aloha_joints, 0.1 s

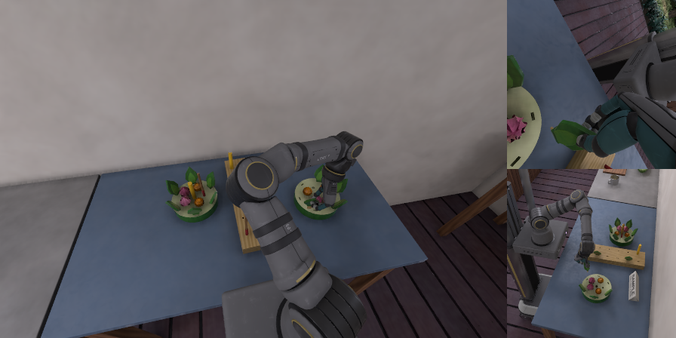R joints -29 64 -85 107 57 100 105, 366 -148 150, 39 28 -88, -92 15 -36, 3, tips 13 28 104, 18 45 105, 3 44 105. Torso joints 593. Base. Camera 17 141 745, 66 -15 -74, -23 -97 0
[-0.499, 1.109, -1.479, 1.874, 0.989, 1.740, 1.827, 0.04, 0.013, 0.028, 0.104, 0.018, 0.045, 0.105, 0.003, 0.044, 0.105, 0.593, 0.000, 0.000, 0.000]

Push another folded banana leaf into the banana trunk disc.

[-0.420, 1.086, -1.442, 1.855, 1.027, 1.736, 1.998, 0.00, 0.013, 0.038, 0.101, 0.018, 0.040, 0.103, 0.003, 0.040, 0.103, 0.594, 0.000, 0.000, 0.000]
